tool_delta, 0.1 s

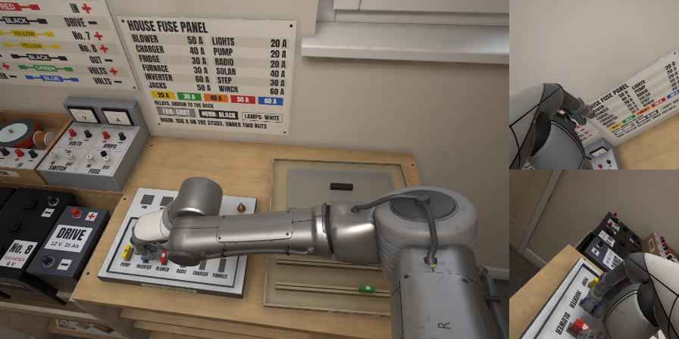R -232 634 301, -6 100 4, -99 -6 10, 21, tips 15 31 134, 26 68 135, 7 69 135, -11 45 64. L -247 92 437, 0 100 0, -2 0 -100, 104, tips 9 10 133, 25 -112 135, 7 -113 135, -11 -113 131. Base. Camera 711, -2 76 65, 100 3 0

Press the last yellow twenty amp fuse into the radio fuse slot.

R499501488500500500499t500501500i500502500m500499500r500499506 L500500500 B500500500
